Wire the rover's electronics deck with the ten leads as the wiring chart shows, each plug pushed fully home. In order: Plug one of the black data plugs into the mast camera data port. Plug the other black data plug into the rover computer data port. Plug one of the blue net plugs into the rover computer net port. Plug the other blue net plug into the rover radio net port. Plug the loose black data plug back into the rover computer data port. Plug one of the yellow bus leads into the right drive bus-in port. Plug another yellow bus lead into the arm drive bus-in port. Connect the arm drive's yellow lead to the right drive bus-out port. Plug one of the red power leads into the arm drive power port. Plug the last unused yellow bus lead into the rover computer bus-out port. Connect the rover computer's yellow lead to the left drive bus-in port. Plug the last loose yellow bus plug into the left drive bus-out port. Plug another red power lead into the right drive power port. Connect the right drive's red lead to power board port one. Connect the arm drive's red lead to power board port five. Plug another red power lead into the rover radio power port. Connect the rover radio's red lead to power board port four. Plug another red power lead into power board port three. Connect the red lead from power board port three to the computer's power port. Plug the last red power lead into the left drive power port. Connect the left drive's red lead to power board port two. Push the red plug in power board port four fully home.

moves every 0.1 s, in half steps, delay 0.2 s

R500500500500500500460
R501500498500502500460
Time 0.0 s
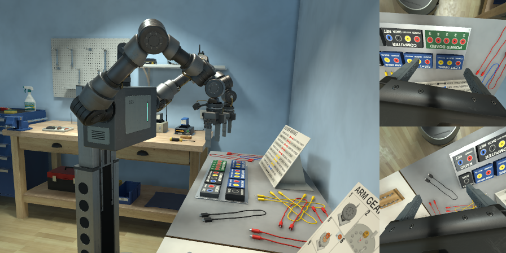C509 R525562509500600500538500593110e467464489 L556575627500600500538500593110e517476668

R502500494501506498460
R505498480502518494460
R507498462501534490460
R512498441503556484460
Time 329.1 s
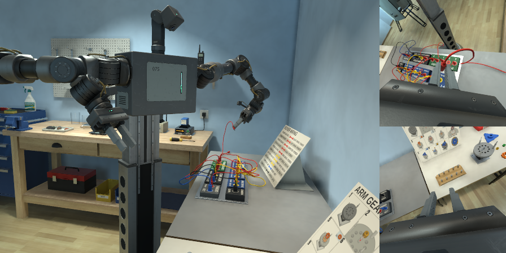C509 R459549432564570468456500410033e352496455 L571570657431563464500550587011e577473677

L499598460551440548500
L501626479536460532500
L503640492521478518500
L505634498513490507500
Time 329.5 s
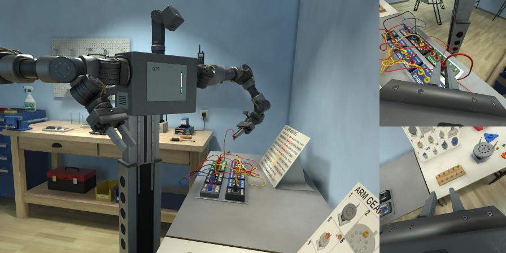C509 R459549432564570468456500410033e352496455 L571589647429553454449506586011e585492672

L508606496
L511574498503498499500
L522540497e507542481
L536514494e501526490
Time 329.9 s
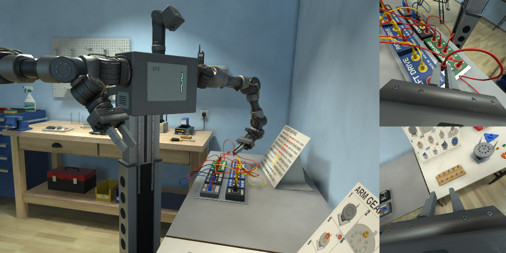C509 R459549432564570468456500410033e352496455 L572609646428552454446500584011e592504663

L541502493
L532498492
L518500496
L507500498
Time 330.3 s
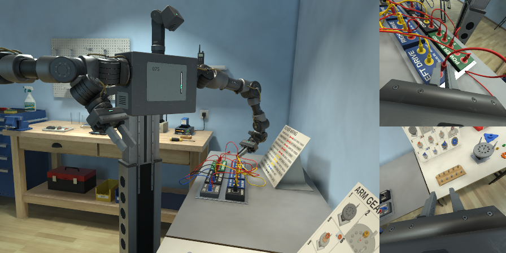C509 R459549432564570468455500410033e352496455 L578612645429553454445500584011e594511660

hold
hold
hold
hold
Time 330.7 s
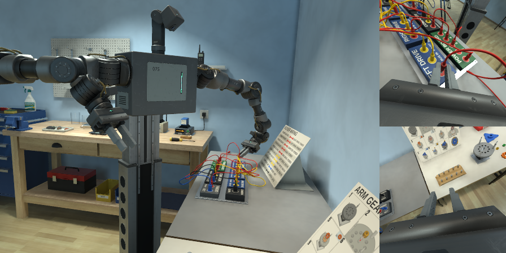C509 R459549432564570468455500410033e352496455 L580612645429553454445500584011e594512659

hold
hold
hold
L497502501
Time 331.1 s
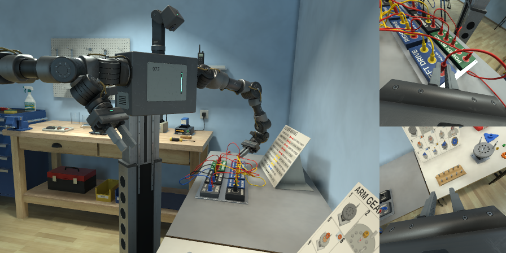C509 R459549432564570468455500410033e352496455 L580612645429553454445500584011e594512659

L497506501
L496510501
L496514501
L497514501501500498500
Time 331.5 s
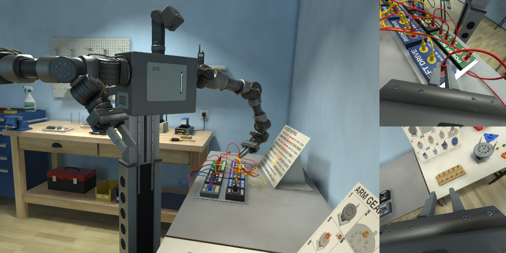C509 R459549432564570468456500410033e352496455 L580613645429553454445500584011e594512659

L498514499
L500512500
L498514499
L498514499
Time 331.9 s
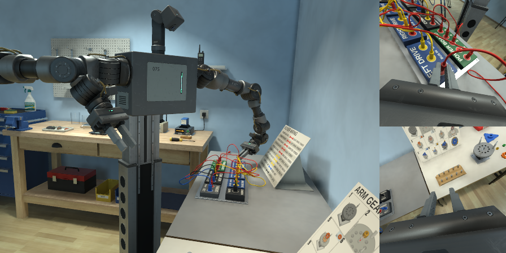C509 R459549432564570468456500410033e352496455 L579615645429553454445500584011e594514658

L498516499
L498518499e494526498
L500520500e495526496
L498520499
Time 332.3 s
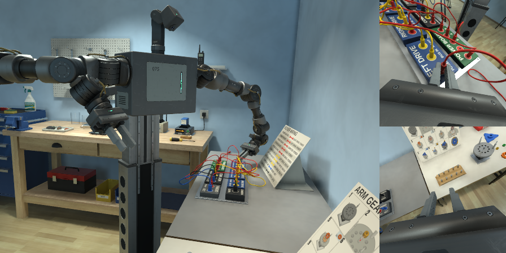C509 R458549432564570468455500410033e352496455 L579617645429553453445500584011e594516658

L500502500
hold
hold
hold
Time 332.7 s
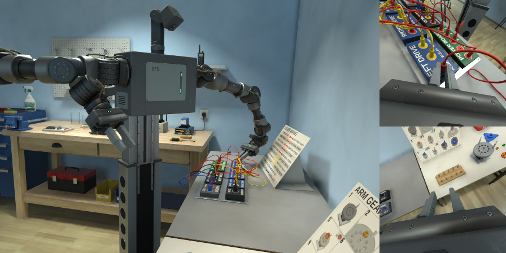C509 R458550432564570468455500410033e352496455 L579617645429553454445500584011e593518657

hold
hold
L500500500500500500500
hold
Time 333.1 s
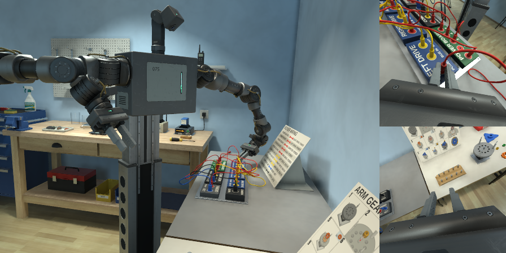C509 R458549432564570468455500410033e352496455 L579617645429553454445500584011e593517658

hold
hold
L500500500500500500521
hold
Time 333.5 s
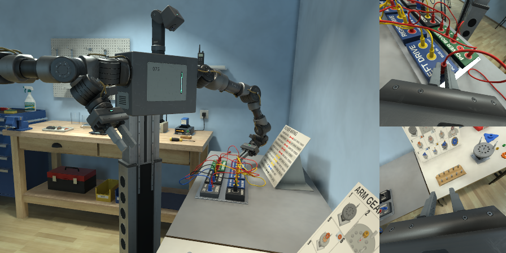C509 R459549432564570468455500410033e352496455 L579617645429553454445500584011e593517658

hold
hold
L502498501
L507492505
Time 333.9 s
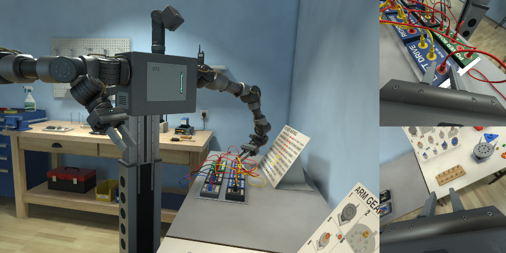C509 R459549432564570468456500410033e352496455 L579617645429553454445500584032e593517658

L519478513
L538460526
L552446533
L555444536
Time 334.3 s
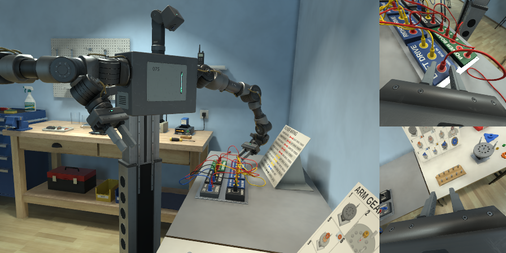C509 R459549432564570468455500410033e352496455 L583614647429553454445500584032e594516657

L546450525499502497500e517494474
L530460504496504494500e512488483
L517462474492506487500e505466504
L506448447485512476500e486434540
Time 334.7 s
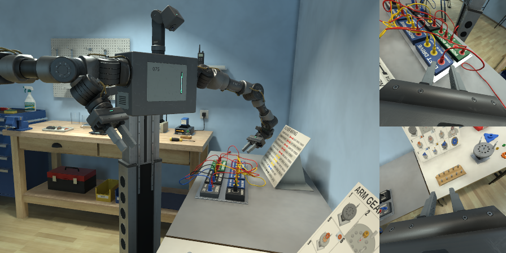C509 R459549432564570468455500410033e352496455 L591605652430554454446501584032e596514654

L504428423476520464500
L502410403471528456500
L502404391471530450500
L503404382470534445500
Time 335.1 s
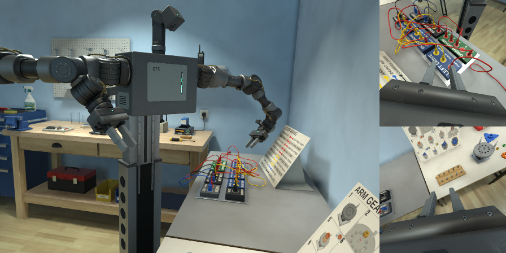C509 R459549432564570468455500410033e352496455 L593594642436561454455519587032e594503661

L502408378471536443500
L502412374472540441500
L502416372474540442500
L503418370477544439500
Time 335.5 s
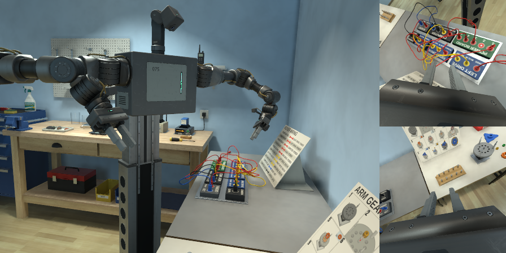C509 R458549432564570468455500410033e352496455 L593575617452575455493548587032e579492678

L504424368479546438500
L506432360480552436500
L510446355483554435500
L514458350488558432500
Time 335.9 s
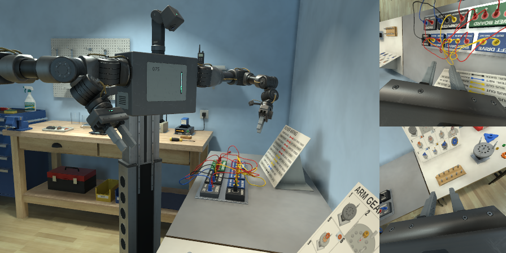C509 R459549432564570468455500410033e352496454 L594562595469584456534553577032e580492678

L516468351492558432500
Re501500498 L513476354496560433500e588496357
L510482368500554439500e575490357
L507488388503546448500e558484365
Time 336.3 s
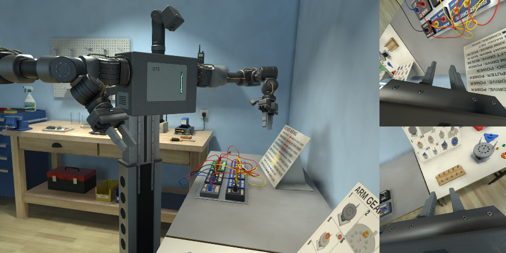C509 R459549432563570468455499410033e352496454 L597554567491590457579532552032e595493660

L506494415503534461500
L503498448502520475500
L502498477500510487500
hold
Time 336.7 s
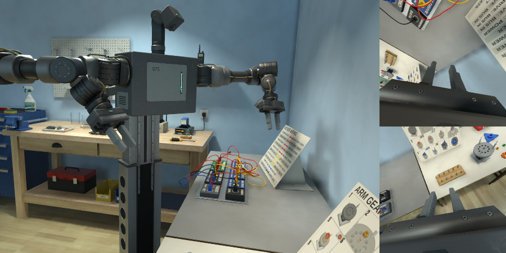C509 R459549432564570468455500410033e352496454 L598552547508591459596503526032e607491635

hold
L500500500500500500500
L500500500
hold
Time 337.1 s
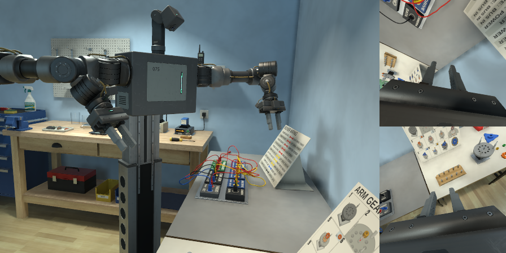C509 R459549432564570468456499410033e352496455 L598552545510591459597500523032e608491631

B496500507
B489500522
R501498504 B481499540
L499498510 B473499555
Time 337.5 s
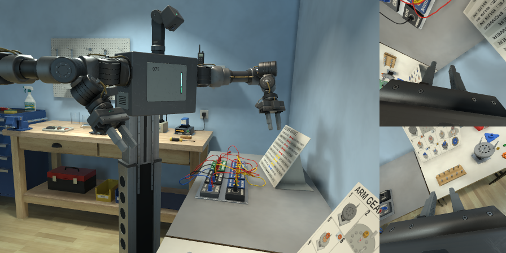C509 R460550432564570469457500410033e353496454 L598552547511591459597500525032e607491632

R501496509 B468498564
L497498508 B465498569
B466498569
B470498559
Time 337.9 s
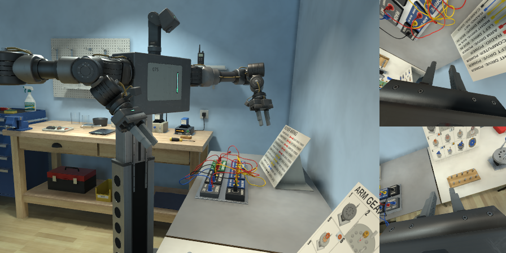C509 R476549445568570480472500404033e365496449 L594552580517591462592500540032e592491661

B475499549
B483499533
B492500515
R500502494 L505502493
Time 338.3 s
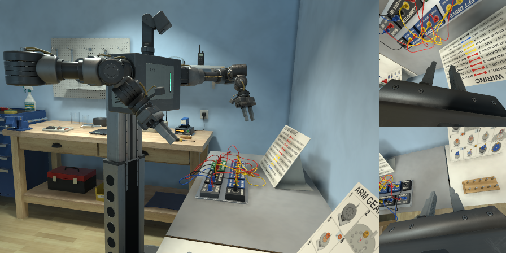C509 R490549459571570491488499401033e382496444 L584552612523591464584500554032e566491694

L505502491
hold
hold
hold
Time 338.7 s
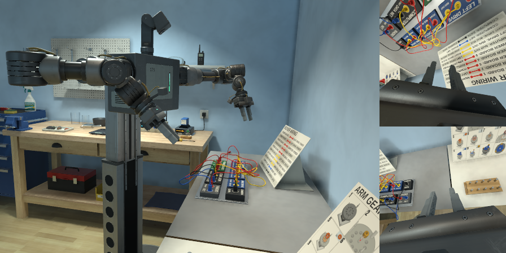C509 R491549459571570492489500401033e383496444 L583552614524591465583500556032e562491698

hold
hold
hold
hold
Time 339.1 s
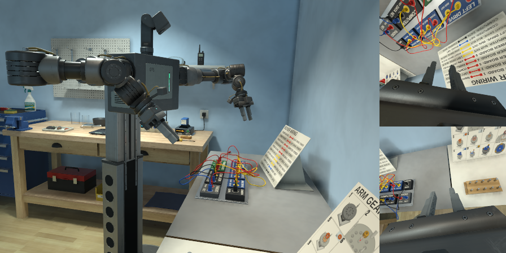C509 R491549460571570492489499401033e383496444 L583552614524591465583500556032e562491698

hold
hold
L502502507503500499497
L508508513505502498500
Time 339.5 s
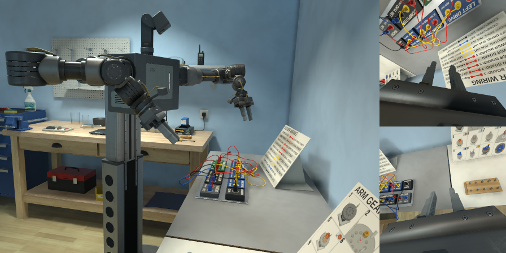C509 R491549459571570492489500401033e383496444 L583552614524591465583500556032e562491698

L517518538512508496500e490496511
L526530566522512493500e484494522
L538542602531518490500e476496532
L547552627540522489500e475504534
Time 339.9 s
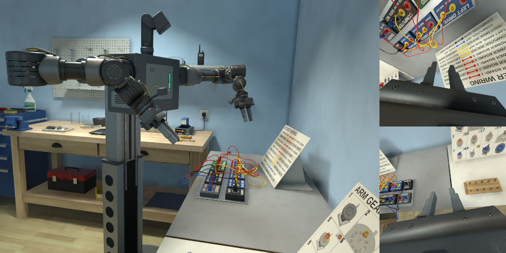C509 R491549459571570492489500401033e383497444 L586555620525592471585493552029e561490700

L549560640544526488500e474510531
L547566646548528489500e477516528
L542568648552528491500e479516524
L533566647554528491500
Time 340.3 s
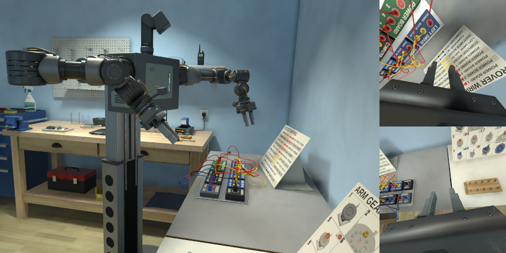C509 R491549460571570492489500401033e383496444 L593564642528595489590477536029e557491705

L521564645555530494500
L511562646558530497500
L497564649559530500500
L483566651561530502500
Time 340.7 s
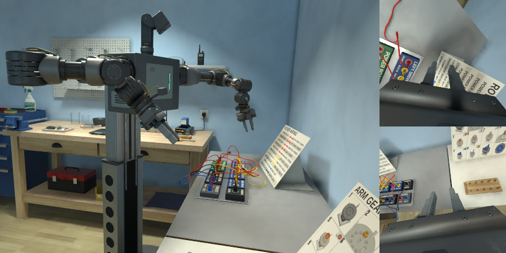C509 R491549459571570492489500401033e383496444 L599577669532593516594466508029e553495709

L465572649562528505500
L451574646561528507500
L439574638560526510500
L433568631557522512500
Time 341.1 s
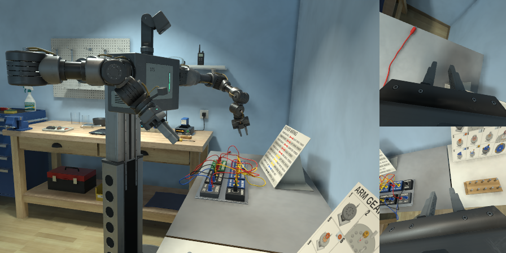C509 R491549459571570492489500401033e383496444 L595590698536582545593472477029e549499713

L431562612553518512500
L438556593545516511500e521544471
L456562559531510509500
L475566536518506504500
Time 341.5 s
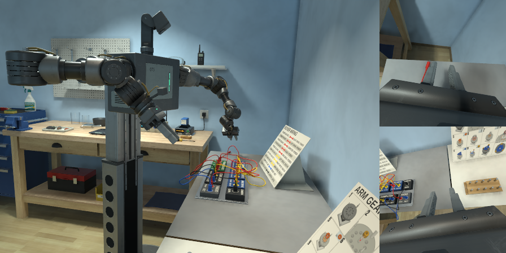C509 R491549460571570492489500401033e383496444 L582603721538564567590491457029e549506712

L488556515508502503500e508544477
L496532505
L498514499
hold
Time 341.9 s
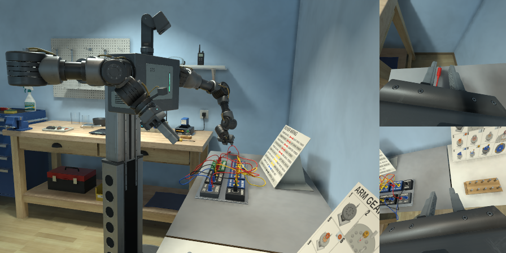C509 R491549459571570492489500401033e383496444 L578613728539557572588499453029e553515706

hold
hold
hold
L504508508
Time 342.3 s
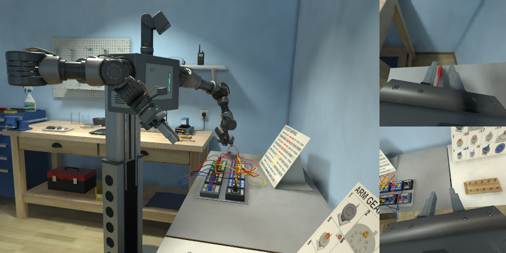C509 R491549459571570492489500401033e383496444 L578615728539558572588499453029e553516705

L506520513502500501500
L506536513
L506548506
L503550503
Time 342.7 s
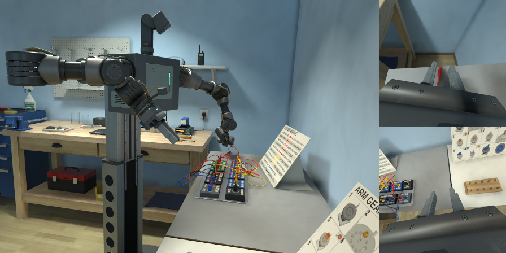C509 R491549460571570492489500401033e383496444 L578617729539557572588500453029e553517705

L501548503
L499534502
L499522502
hold
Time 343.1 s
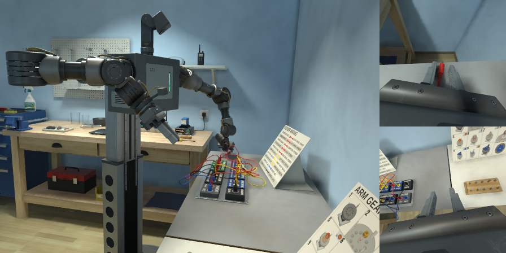C509 R491549459571570492489500401033e383496444 L579627730538557573588500453029e554524700

hold
hold
hold
L500502500499500502470
hold
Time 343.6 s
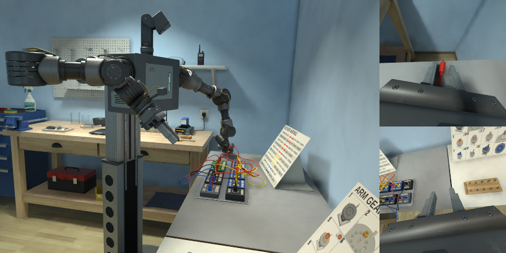C509 R491549459571570492489500401033e383496444 L579628730539557573588500453029e555525699

hold
hold
hold
hold
